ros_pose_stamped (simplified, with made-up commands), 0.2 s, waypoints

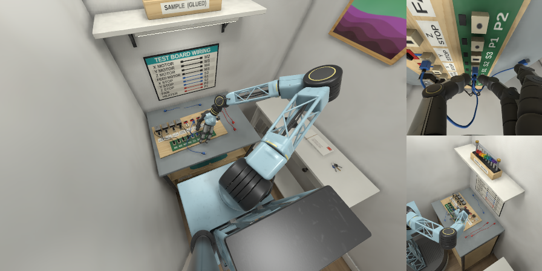R 540 -3 80, -3 60 -80, -100 -3 1, 16, tips 0 -20 174, 30 95 176, 0 19 177, -30 95 176. Base. Camera 5 177 900, 50 -20 -84, -37 -93 0
pose: {position: {x: 0.5402, y: -0.0027, z: 0.0803}, orientation: {x: -0.680, y: 0.661, z: 0.231, w: 0.216}}
gripper: {position: 0.0156}
thumb: {thumb_x: 0.0000, thumb_y: -0.0203, thumb_z: 0.1745}
index: {index_x: 0.0303, index_y: 0.0946, index_z: 0.1762}
middle: {middle_x: 0.0000, middle_y: 0.0187, middle_z: 0.1772}
ring: {ring_x: -0.0303, ring_y: 0.0952, ring_z: 0.1763}
base: {forward: 0.0000, left: 0.0000, turn_left: 0.000}

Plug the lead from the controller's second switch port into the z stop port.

pose: {position: {x: 0.5394, y: -0.0132, z: 0.1032}, orientation: {x: -0.680, y: 0.661, z: 0.233, w: 0.216}}
gripper: {position: 0.0250}
thumb: {thumb_x: 0.0000, thumb_y: -0.0253, thumb_z: 0.1755}
index: {index_x: 0.0303, index_y: 0.1136, index_z: 0.1652}
middle: {middle_x: 0.0000, middle_y: 0.0228, middle_z: 0.1783}
ring: {ring_x: -0.0303, ring_y: 0.1122, ring_z: 0.1673}
base: {forward: 0.0001, left: -0.0001, turn_left: 0.000}
